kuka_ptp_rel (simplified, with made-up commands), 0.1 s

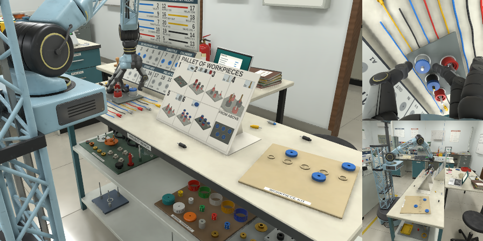R joints -13 56 29 91 -36 43 -86, 680 393 61, 0 0 -100, -81 59 0, 49, tips 0 -37 176, 30 120 161, 0 35 178, -30 124 157. Torso joints 581. Base. Camera -310 -841 566, 68 62 -41, 67 -74 -1

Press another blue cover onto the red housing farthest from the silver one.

PTP_REL {A1 0.13, A2 -0.37, A3 0.20, A4 0.05, A5 0.19, A6 0.35, A7 -0.14}
GRIP(49.8)
